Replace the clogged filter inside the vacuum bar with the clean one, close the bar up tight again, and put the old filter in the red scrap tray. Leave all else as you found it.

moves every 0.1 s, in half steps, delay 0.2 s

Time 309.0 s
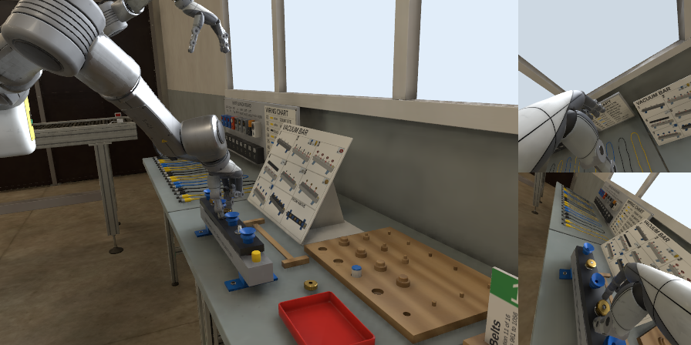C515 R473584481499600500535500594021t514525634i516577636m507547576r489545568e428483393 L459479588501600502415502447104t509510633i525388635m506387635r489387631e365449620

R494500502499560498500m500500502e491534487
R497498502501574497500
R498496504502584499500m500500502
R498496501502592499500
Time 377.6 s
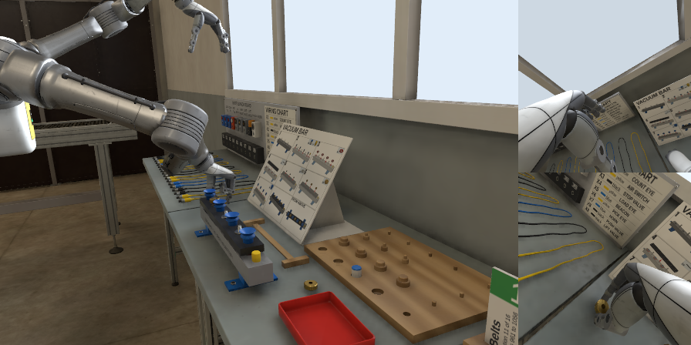C515 R462605564499600500582501557012t515531634i516570636m507547571r489545563e453528463 L459479588501600502415502447104t509510633i525388635m506387635r489387631e365448620

R500506500
R498506501
R498506501
R497506499
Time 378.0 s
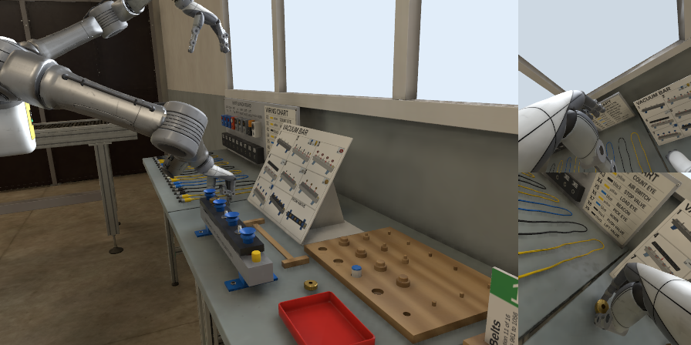C515 R462607564499600500582501557012t515531634i516570636m507547571r489545563e452529463 L459479588501600502415502447104t509510633i525388635m506387635r489387631e365448620

R497506499
R497498499t500506498i501494498m500500501
Rt500507498
Rt500506498
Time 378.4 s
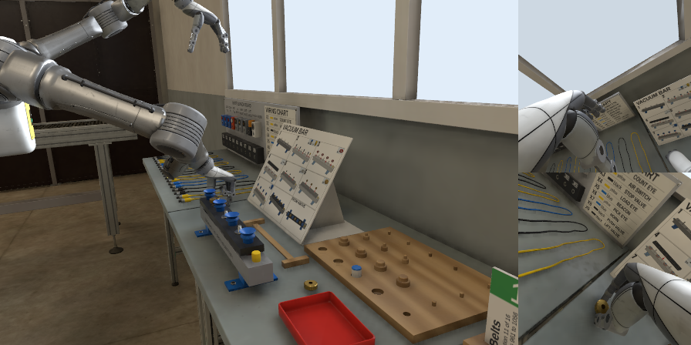C515 R462607564499600500582500557012t515531634i516570636m507547571r489545563e452530463 L459479588501600502415502447104t509510633i525388635m506387635r489387631e365448620

Rt500506499
hold
hold
Rt500503499i500497499
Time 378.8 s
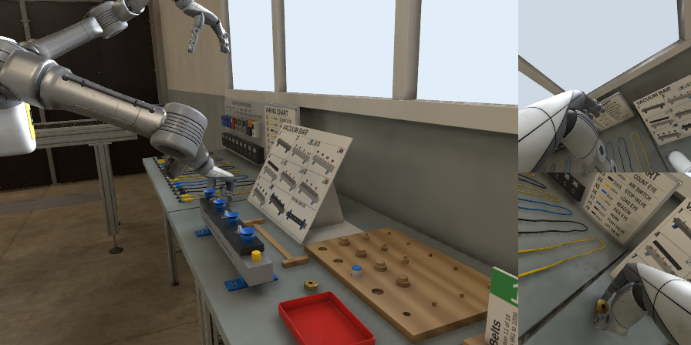C515 R462607564499600500582501557012t515531634i516570635m507547572r489545563e452530463 L459479588501600502415502447104t509510633i525388635m506387635r489387631e365448620

Rt500500499i500499500
Rt500499500i500501500
hold
Rt500499500i500501500
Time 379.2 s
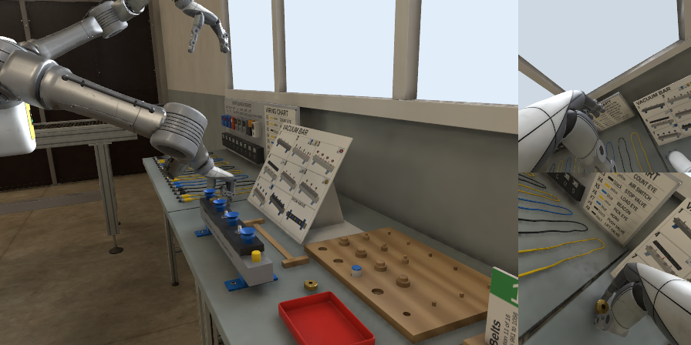C515 R462607564499600500582501557014t515529634i516571635m507547572r489545563e452530463 L459479588501600502415502447104t509510633i525388635m506387635r489387631e365448620

Rt500499500i500501500
Rt499496500i500505500
Rt499493500i500508500m500500502r500499504
Ri500507500m500501504r500499505
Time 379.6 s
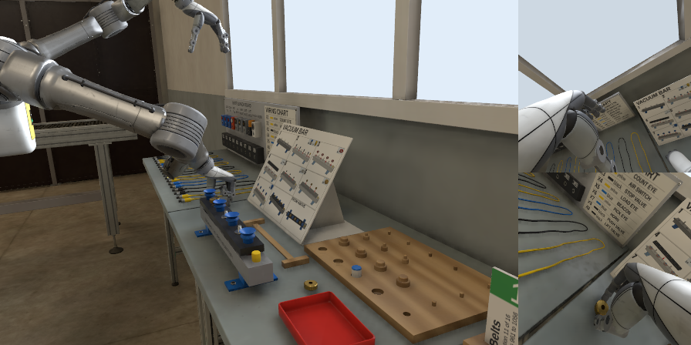C515 R462607564499600500582501557016t515528634i516573635m507547572r489545563e452530463 L459479588501600502415502447104t509510633i525388635m506387635r489387631e365448620

Rm500500506r500499505
Rm500500506r500499504
Rm500499504
hold
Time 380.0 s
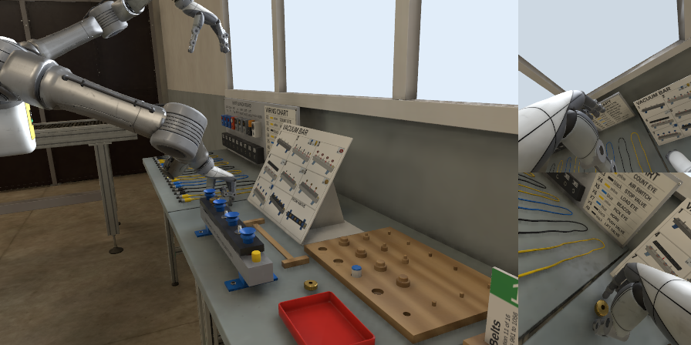C515 R462607564499600500582501557026t514522634i516580635m507547578r489544569e452530463 L459479588501600502415502447104t509510633i525388635m506387635r489387631e365448620

Rr500500501
hold
Rm500500501
hold
R497496499
R497494499
R497490499
R497486499
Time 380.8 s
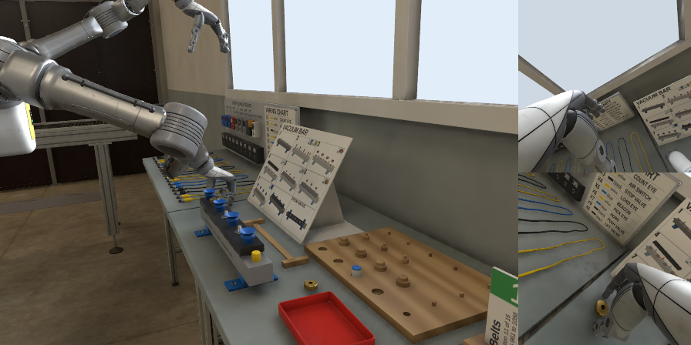C515 R462607564499600500582501557026t514521634i516580635m507547580r489543571e452530463 L459479588501600502415502447104t509510633i525388635m506387635r489387631e365448620

R497482499
R497478499
R497474499
R497470499
